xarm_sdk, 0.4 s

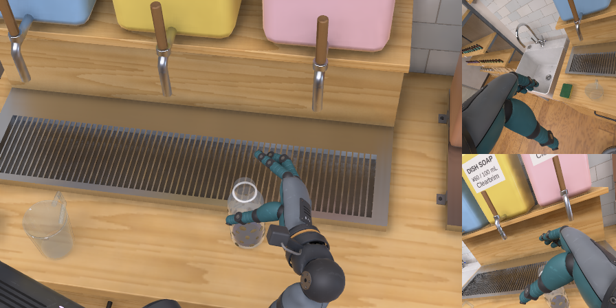R 237 -447 242, 85 31 -43, 45 -85 28, 96, tips 15 -12 123, 21 106 124, 4 106 125, -13 107 122, -28 104 102. L 381 -36 461, 0 0 -100, -100 0 0, 96, tips 15 12 123, 21 -106 124, 4 -106 125, -13 -107 122, -28 -104 102. Camera -339 -81 1257, 51 -30 -80, -57 -82 -5
right.set_servo_cartesian([236.9, -446.9, 242.1, 147.4, -59.2, 56.8])
right.set_gripper_position(850)
right.move_thumb(14.9, -12.0, 123.1)
right.move_index(21.1, 105.6, 124.2)
right.move_middle(4.0, 106.3, 125.3)
right.move_ring(-12.5, 106.7, 121.6)
right.move_little(-28.1, 104.4, 102.2)
left.set_servo_cartesian([381.4, -35.9, 461.1, 179.9, 0.1, -89.9])
left.set_gripper_position(850)
left.move_thumb(15.0, 12.0, 123.1)
left.move_index(21.1, -105.6, 124.2)
left.move_middle(4.0, -106.2, 125.3)
left.move_ring(-12.6, -106.9, 121.5)
left.move_little(-28.2, -104.4, 102.2)

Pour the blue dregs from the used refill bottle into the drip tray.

right.set_servo_cartesian([223.0, -456.7, 189.2, 143.3, -71.4, 51.8])
left.set_servo_cartesian([381.2, -36.0, 461.2, 180.0, 0.0, -89.9])
